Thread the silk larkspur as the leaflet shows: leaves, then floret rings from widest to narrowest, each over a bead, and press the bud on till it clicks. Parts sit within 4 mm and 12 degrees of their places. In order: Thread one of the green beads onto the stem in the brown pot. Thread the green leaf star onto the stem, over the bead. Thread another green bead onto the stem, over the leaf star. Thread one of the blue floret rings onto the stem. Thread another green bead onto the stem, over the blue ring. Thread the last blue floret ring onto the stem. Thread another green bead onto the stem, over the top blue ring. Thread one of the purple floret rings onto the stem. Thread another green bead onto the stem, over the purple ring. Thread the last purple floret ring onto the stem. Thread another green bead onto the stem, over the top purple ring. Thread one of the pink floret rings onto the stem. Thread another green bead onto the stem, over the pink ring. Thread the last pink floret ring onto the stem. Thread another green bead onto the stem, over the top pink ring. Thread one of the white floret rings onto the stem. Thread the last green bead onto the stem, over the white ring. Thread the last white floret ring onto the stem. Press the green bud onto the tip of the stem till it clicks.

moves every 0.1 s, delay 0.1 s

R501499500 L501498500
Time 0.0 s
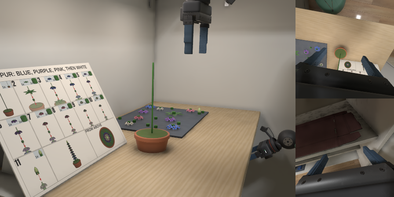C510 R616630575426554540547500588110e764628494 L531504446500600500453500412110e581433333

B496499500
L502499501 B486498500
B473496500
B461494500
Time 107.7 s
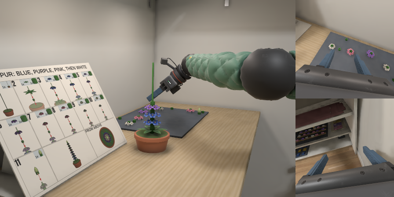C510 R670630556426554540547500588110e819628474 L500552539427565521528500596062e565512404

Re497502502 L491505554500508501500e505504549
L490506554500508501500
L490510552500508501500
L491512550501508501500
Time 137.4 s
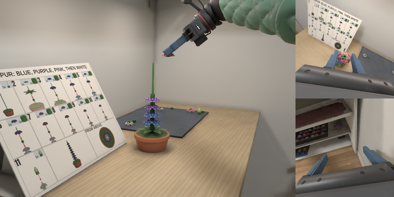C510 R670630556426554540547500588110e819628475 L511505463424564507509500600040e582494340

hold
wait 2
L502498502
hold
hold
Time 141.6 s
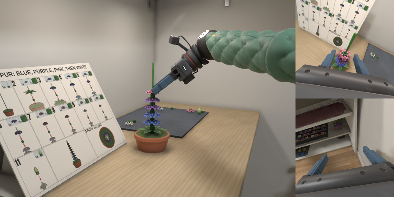C510 R670630556426554540547500588110e819628475 L504533464424564507509500600056e581504339

L532504528500502500500
L521507544500505500500e485500532
L512509551499506500500e483498539
L508508553500506500472
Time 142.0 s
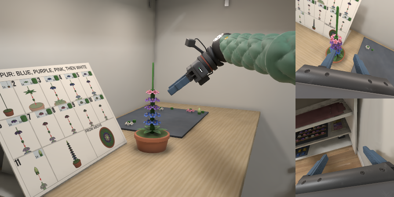C510 R670630556426554540547500588110e819628475 L516535475424564510513500599056e578505346

L507507552500506500500
L506506552500507500500
L506508553500507500500
L506508553500506500500
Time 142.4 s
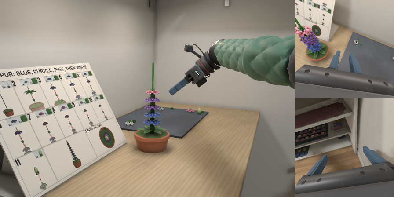C510 R670630556426554540547500588110e818628474 L518539497425564516522501598028e571505363

L506508554500506500500e490504545
Re497502501 L506507552501507500500e492502542
L507508552501507501500
L507509553500507501500
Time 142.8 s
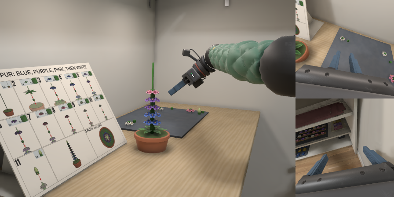C510 R670630556426554540547500588110e819627474 L520543520427565523531500595028e567506381

L506507552500506500500
L506508553500507500500
L506508552500507500500
L506508554501507500500
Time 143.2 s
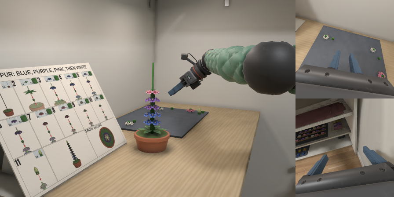C510 R670630556426554540547500588110e818628474 L522548542430565530540500592028e565509400

L506508553501506501500e503506546
L506508553500506501500
L507508553500507501500
L507509553500507500500
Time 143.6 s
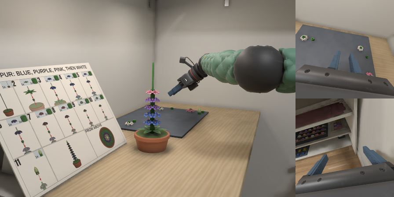C510 R670630556426554540547500588110e819627474 L524552565433564537548500588028e566511419

L506510552500507500500
L505511551501506500500
L505515546501505500500
L505518539501504501500
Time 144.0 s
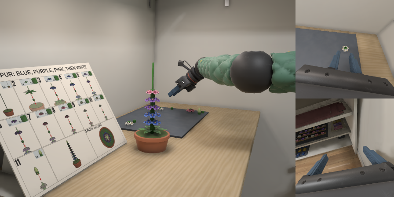C510 R670630556426554540547500588110e819627474 L526557588437565543556500583028e570515439

L503519525
L501515512500501500500
L500508503
hold
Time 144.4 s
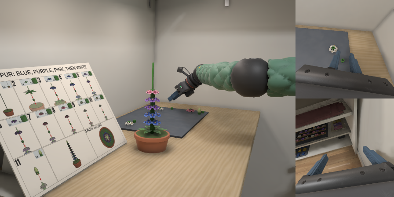C510 R670630556426554540547500588110e819627474 L527565600438565545559500580028e574520450

hold
hold
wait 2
L500498498
L499499497
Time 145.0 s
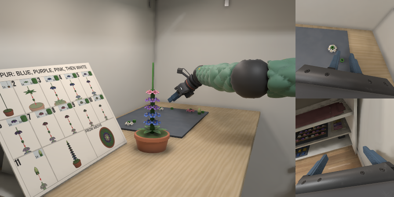C510 R670630556426554540547500588110e819627474 L527566601439565545560500580028e574520450

hold
hold
hold
L502506499e501502504
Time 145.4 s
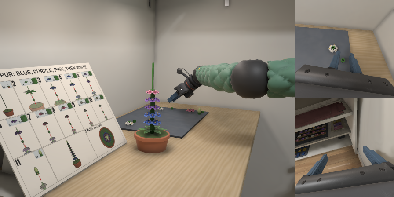C510 R670630556426554540547500588110e819627474 L527566600439565545560500580028e574520450

Re496504502 L502515499e502508504
L502519499
L501515500
L501511499
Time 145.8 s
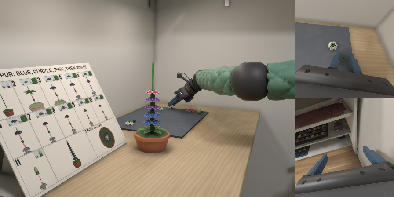C510 R670630556426554540547500588110e819628474 L527573600439565545560500580028e574522450

L501503499
hold
hold
L500498499500500501482
hold
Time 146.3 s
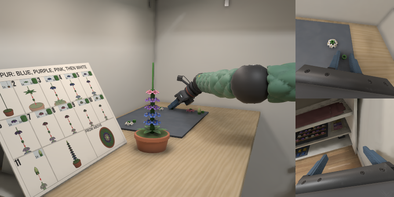C510 R670630556426554540547500588110e819628474 L527575600439565545560500580028e574524450

hold
hold
L501496499
L501488499
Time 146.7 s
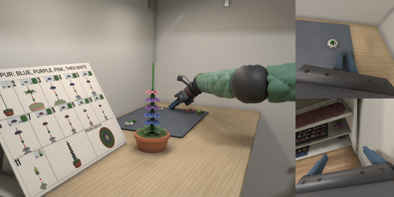C510 R670630556426554540547500588110e819628474 L527575600438564545560501580013e574524450

L501478498
L500465494501499500500
L499456487501497499500
L499457473500496499500
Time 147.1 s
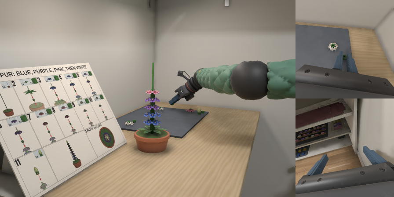C510 R670630556426554540547500588110e819628474 L527567599438564545559500581013e573520449

L498463461500495500500
L497472453500494500500e489484464
Re496502501 L496477451500494500500
L496478448499494500500
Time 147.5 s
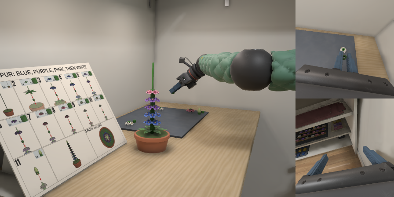C510 R670630556426554540547500588110e819627474 L526552585435564541553500585013e569512436

L497481448499494500500
L497479450500494500500
L497480450500493500500
L497480449500493500500e497490461
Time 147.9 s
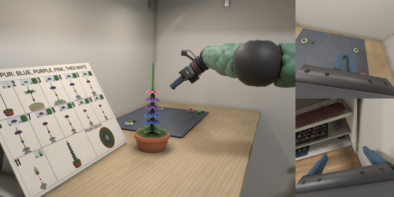C510 R670630556426554540547500588110e819628474 L525543563432564535546500589013e566507418

L497479449500494500500e499487460
Re497504502 L497479449499494499500e500490460
L498480449499494499500e501494461
L497477449500493500500e502492461
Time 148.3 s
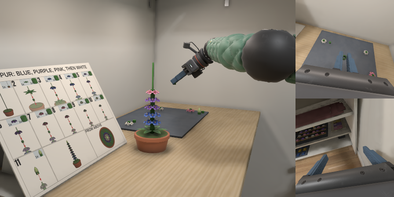C510 R670630556426554540547500588110e818629474 L524535542429564529538500593013e565502400

L497480449500493500500e504493460
L498480451499494500500
L498479450499494500500
L498478450500494500500
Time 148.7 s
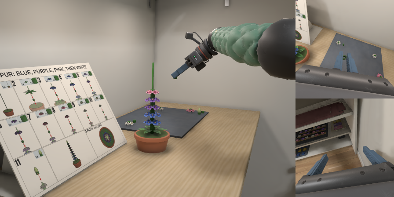C510 R670630556426554540547500588110e818628474 L522527522427564523530499595013e567498382

L497479450500494500500
L497478449500494500500
L498479450499494500500
L498479450499493500500e512494464
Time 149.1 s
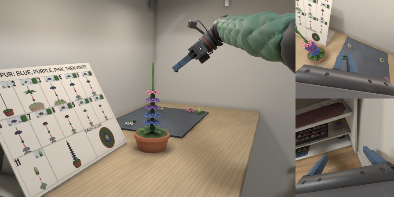C510 R670630556426554540547500588110e818628474 L521518498425564516521499598013e571496365

L497479451500494500500e513494466
L494479451500494500500e514496466
L490480451500495499500e515499466
L481482458e513500473
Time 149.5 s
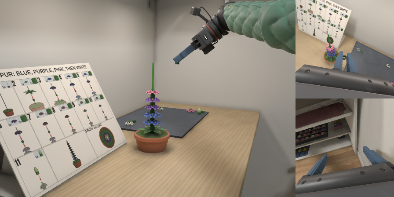C510 R670630556426554540547500588110e819628475 L519510477424564509512500599013e577494349

L474485468500499500500
L475492484
L480496496
L490498502
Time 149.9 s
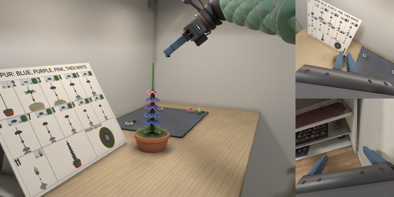C510 R670630556426554540547500588110e819628475 L509504463424564508509499600013e582494340

L498498501
hold
hold
hold
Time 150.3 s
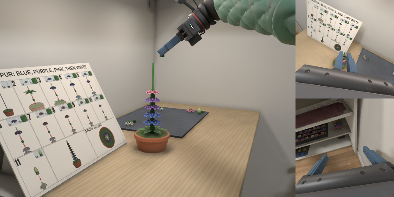C510 R670630556426554540547500588110e819628475 L506504463424564507509500600013e581494341

hold
L502499501
L503498502
L503498502
L502498502
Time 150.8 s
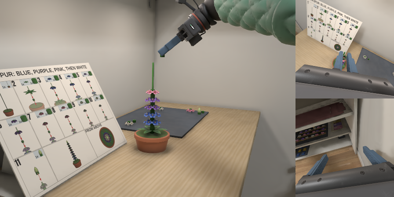C510 R670630556426554540547500588110e819628475 L507504463424564507509500600013e581494341

hold
hold
L494498501
L486499502
L484501503
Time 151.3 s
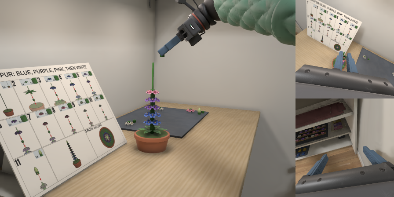C510 R670630556426554540547500588110e819628475 L506504463424564507509500600013e581494341

L487503503
L493505501
L499506500
L502507500
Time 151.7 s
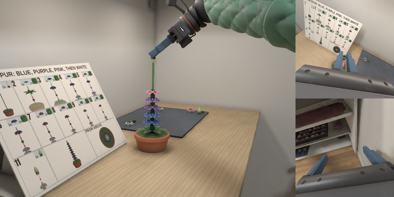C510 R670630556426554540547500588110e819628475 L499507464424564507509500600013e580495343

L502508501
L501511501
L501515501
L501520500e500506499
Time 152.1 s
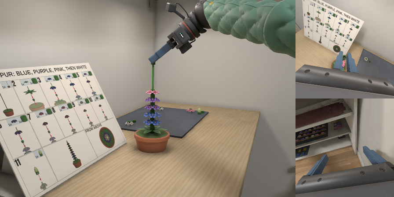C510 R670630556426554540547500588110e819628475 L499511464424564507509500600013e580497343

L501526500
L502528500
L501526500
L501519500
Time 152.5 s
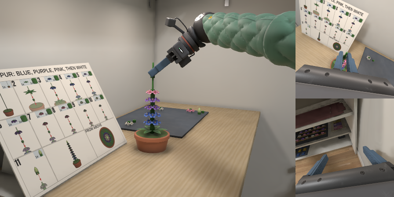C510 R670630556426554540547500588110e819628475 L499522464424564507509500600013e580501342

L502513501
L502507501
L501502500499500500515
L501499500
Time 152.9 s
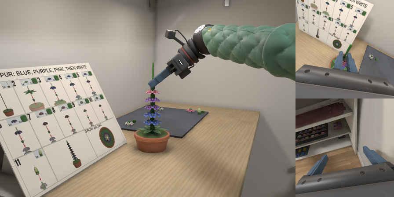C510 R670630556426554540547500588110e819628475 L499529464424564507509500600013e580503341

hold
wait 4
L501498500
hold
L501498499
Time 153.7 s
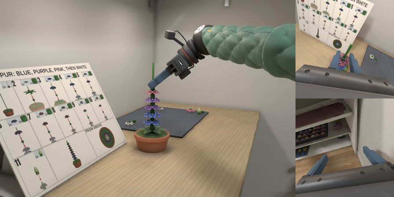C510 R670630556426554540547500588110e819628475 L499529464424564507509500600028e580503341

hold
hold
L502498501
L504498501
L512498499
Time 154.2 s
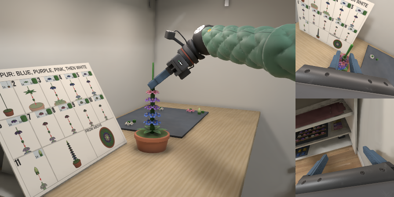C510 R670630556426554540547500588110e819628475 L499529464424564507509500600028e580504341

L522498499
L534499504e502498496
L541501513500501500500
L538505529500504500500
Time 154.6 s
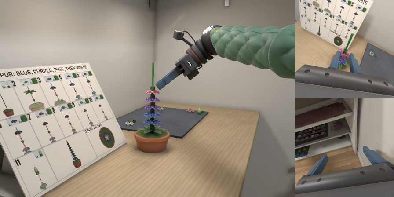C510 R670630556426554540547500588110e819628475 L508530464424564507509500600028e581503339

L529509543500506500500
L521511551500507500500
L517511553500507500528e484501538
L516511554500507500500
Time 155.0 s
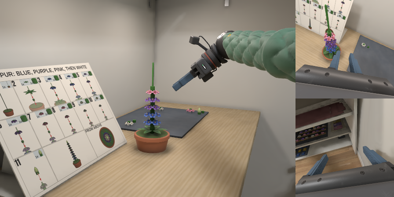C510 R670630556426554540547500588110e818628475 L520533480424564513517500599028e576504349

L516509553500507500500
L516510553500508500500
L516509553500508500500
L515510552500507500500e490505543
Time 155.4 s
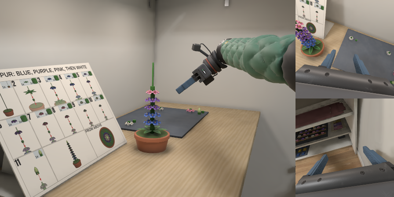C510 R670630556426554540547500588110e818628474 L526539503426564521527500596056e570505367

L516510552501507500500e492503542
L516511554501508501500
L516511554500508501500
L515510553500508500500
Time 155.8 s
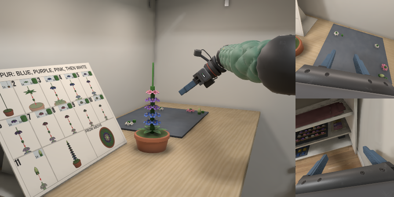C510 R670630556426554540547500588110e818628474 L532544526429564529537500593056e566507385

L516510554500508500500
L516510552500507500500
L516510553500507500500
L515510552501508500500e502508544
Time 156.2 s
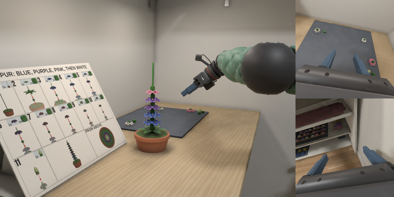C510 R670630556426554540547500588110e818628474 L538549549433565536547500588056e565510404

L516511553501508501500e504507545
L516512552500508501500
L516515552500507500500
L514517549501506500500
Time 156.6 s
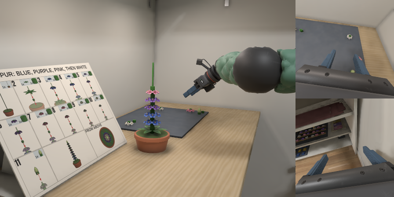C510 R670630556426554540547500588110e819628474 L544555571437564543557501582056e566512423

L512520541501505500500
L509520528
L505517514
L502509504500501500500
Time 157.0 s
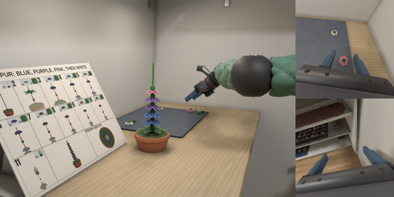C510 R670630556426554540547500588110e819628474 L549563589440564548562500578056e570518438

hold
hold
hold
hold
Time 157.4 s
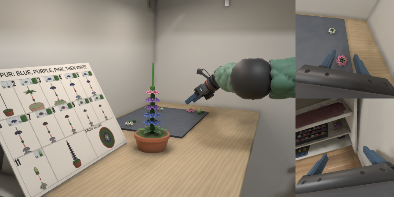C510 R670630556426554540547500588110e819628474 L549566590441565548563500578056e570519439

hold
L500499498
hold
L500499498
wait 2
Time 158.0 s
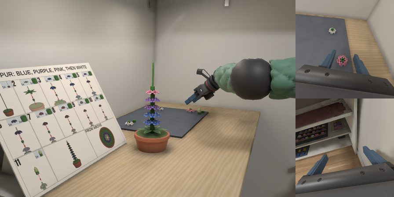C510 R670630556426554540547500588110e819628474 L549566590441565548563500578056e570519439

hold
L500507500
L500516500
L501520500
L501517500
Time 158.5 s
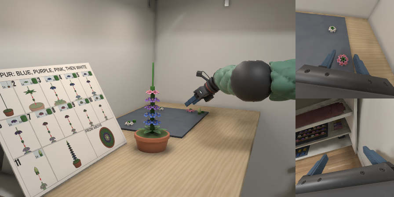C510 R670630556426554540547500588110e819628474 L549570590441565548563500578056e570521439

L501510499
L500504499
hold
hold
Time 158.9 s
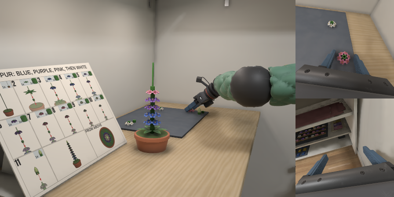C510 R670630556426554540547500588110e819628474 L549575590441565548563500578056e571524439

L501498499500500500479
hold
hold
hold
